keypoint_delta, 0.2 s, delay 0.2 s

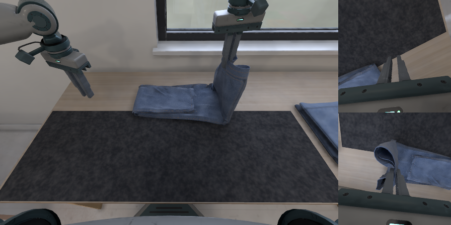R 211 297 464, 10 99 0, -99 10 1, 7. L -320 381 397, -1 100 0, -94 -1 35, 16. Base. Head 0 52. Camera 554, 0 79 62, 100 1 0

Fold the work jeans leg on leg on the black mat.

R491498500497500500506499500 L491503500503499500503499500 B500589499
